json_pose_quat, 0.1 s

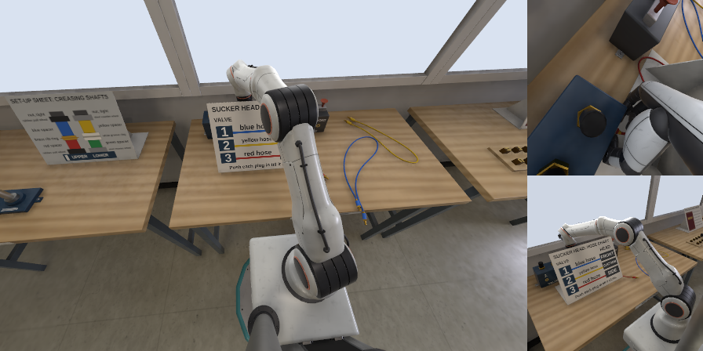R 704 192 889, -3 52 -85, -9 -85 -52, 12, tips 24 43 155, 25 91 156, 9 63 95, -14 61 83, -31 57 75. Base. Camera 13 151 1518, 56 -5 -83, -10 -100 0
{"arm": {"position": [0.704, 0.192, 0.889], "rotation": [0.271, -0.961, 0.040, 0.027], "gripper": 0.012, "thumb": [0.024, 0.043, 0.155], "index": [0.025, 0.091, 0.156], "middle": [0.009, 0.063, 0.095], "ring": [-0.014, 0.061, 0.083], "little": [-0.031, 0.057, 0.075]}, "base": [0.000, 0.000, 0.000]}

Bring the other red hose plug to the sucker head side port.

{"arm": {"position": [0.702, 0.187, 0.897], "rotation": [0.271, -0.960, 0.033, 0.057], "gripper": 0.014, "thumb": [0.024, 0.041, 0.155], "index": [0.025, 0.092, 0.156], "middle": [0.009, 0.062, 0.103], "ring": [-0.014, 0.058, 0.088], "little": [-0.031, 0.056, 0.082]}}
